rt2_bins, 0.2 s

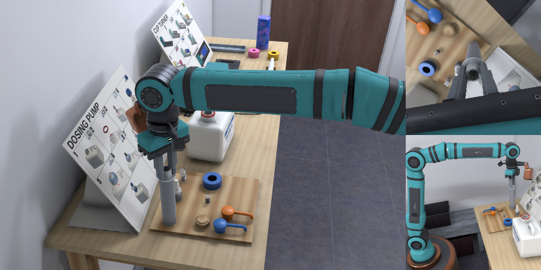R 742 117 176, 0 0 -100, 38 93 0, 24. Camera 297 756 815, 39 -72 -57, -88 -47 -1

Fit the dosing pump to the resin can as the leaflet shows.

0 128 128 138 128 128 128 216
